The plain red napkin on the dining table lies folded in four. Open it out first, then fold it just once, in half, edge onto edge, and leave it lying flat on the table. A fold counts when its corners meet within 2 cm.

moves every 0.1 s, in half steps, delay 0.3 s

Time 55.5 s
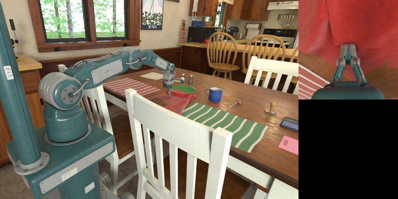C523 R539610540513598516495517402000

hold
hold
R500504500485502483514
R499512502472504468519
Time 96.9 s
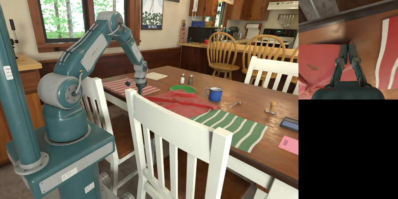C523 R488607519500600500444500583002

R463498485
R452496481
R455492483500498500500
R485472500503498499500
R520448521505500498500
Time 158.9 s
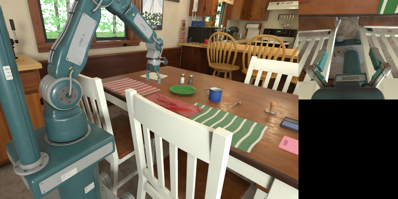C523 R506569479500600500573500431070

hold
hold
hold
hold
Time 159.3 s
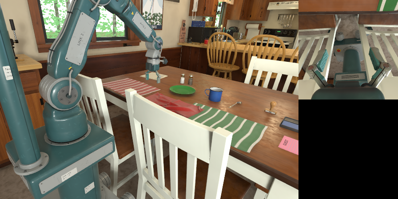C523 R506568478500600500573500431070

hold
hold
hold
hold
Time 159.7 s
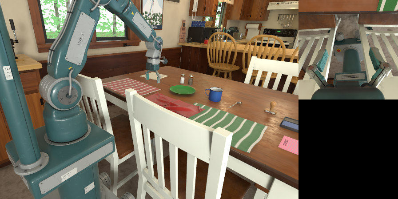C523 R506568478500600500573500431070

hold
hold
hold
hold
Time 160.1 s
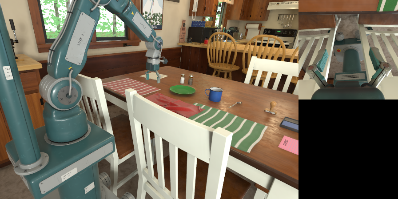C523 R506568478500600500573500431070

done
